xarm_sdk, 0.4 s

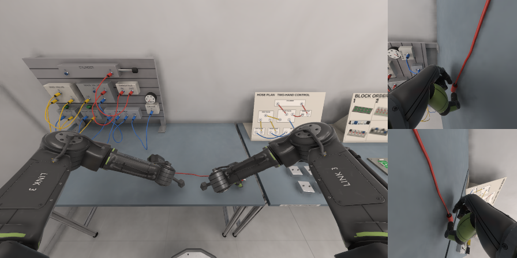R 430 -229 859, -8 -70 -71, 99 -11 0, 13, tips 17 27 107, 17 67 108, 6 44 74, -10 40 66, -21 39 59. L 483 221 857, 8 70 -71, -99 12 0, 13, tips 17 -27 107, 17 -67 108, 7 -43 74, -10 -40 66, -21 -39 60. Base. Head 0 40. Camera 109 0 1445, 76 0 -65, 0 -100 0
right.set_servo_cartesian([429.7, -229.2, 859.0, -179.7, 45.0, 84.0])
right.set_gripper_position(117)
right.move_thumb(17.4, 27.1, 106.6)
right.move_index(17.4, 67.0, 108.0)
right.move_middle(6.1, 43.8, 73.9)
right.move_ring(-9.6, 40.4, 66.0)
right.move_little(-20.9, 39.4, 59.2)
left.set_servo_cartesian([483.3, 221.1, 857.2, 179.8, 45.0, -97.0])
left.set_gripper_position(115)
left.move_thumb(17.5, -27.2, 106.6)
left.move_index(17.4, -66.9, 108.1)
left.move_middle(6.5, -43.5, 74.4)
left.move_ring(-10.0, -40.1, 66.0)
left.move_little(-21.4, -39.1, 59.9)
base.move(0.0, 0.0, 0.0)
head.move(0.0, 40.1)

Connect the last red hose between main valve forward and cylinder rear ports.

right.set_gripper_position(119)
right.move_thumb(17.3, 26.3, 106.7)
right.move_index(17.1, 67.6, 107.8)
right.move_middle(6.1, 44.0, 73.4)
right.move_ring(-9.7, 40.3, 65.3)
right.move_little(-20.7, 39.4, 59.3)
left.set_servo_cartesian([484.2, 220.4, 852.3, 179.9, 45.0, -97.0])
left.set_gripper_position(117)
left.move_thumb(17.8, -27.5, 106.8)
left.move_index(17.2, -66.7, 107.9)
left.move_middle(6.5, -43.6, 73.7)
left.move_ring(-10.0, -40.4, 65.2)
left.move_little(-21.2, -39.1, 59.9)
